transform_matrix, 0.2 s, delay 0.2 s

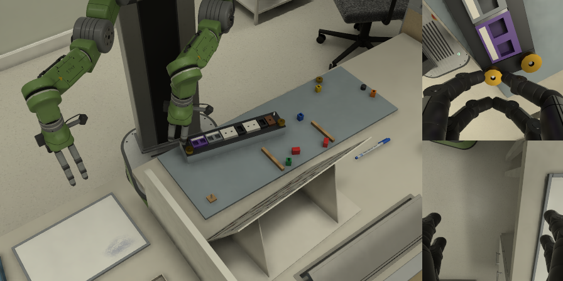R 407 -428 92, 0 0 -100, 97 25 0, 126, tips 18 -74 147, 18 74 147, -18 74 147, -18 -74 147. L 415 -103 67, -6 -12 -99, 90 -43 0, 18, tips 19 17 146, 18 -17 146, -18 -6 142, -18 6 142. Base. Camera 1370 -361 1129, -63 24 -74, 37 93 -2
right matrix: -0.255 0.967 0.002 0.407 0.967 0.255 0.002 -0.428 0.001 0.003 -1.000 0.092; gripper: 0.126; thumb: 0.018 -0.074 0.147; index: 0.018 0.074 0.147; middle: -0.018 0.074 0.147; ring: -0.018 -0.074 0.147
left matrix: 0.423 0.904 -0.057 0.415 0.896 -0.427 -0.120 -0.103 -0.133 0.000 -0.991 0.067; gripper: 0.018; thumb: 0.019 0.017 0.146; index: 0.018 -0.017 0.146; middle: -0.018 -0.006 0.142; ring: -0.018 0.006 0.142
base: 0.000 0.000 0.000

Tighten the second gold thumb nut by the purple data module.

right matrix: -0.255 0.967 0.002 0.407 0.967 0.255 0.001 -0.428 0.000 0.002 -1.000 0.092
left matrix: 0.954 0.265 -0.138 0.405 0.263 -0.964 -0.031 -0.092 -0.141 -0.006 -0.990 0.067; thumb: 0.019 0.018 0.146; index: 0.018 -0.018 0.146
